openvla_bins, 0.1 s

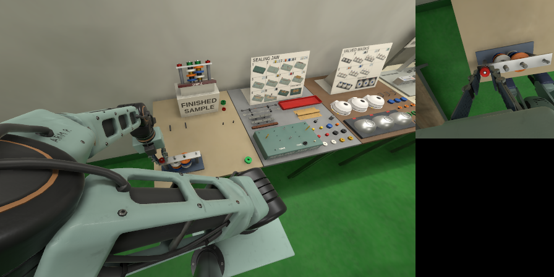R -212 91 627, 0 56 83, 95 -26 18, 29. Base. Camera 705, 0 -56 -83

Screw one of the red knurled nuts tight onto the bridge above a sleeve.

128 128 128 128 112 105 67 128 128 128
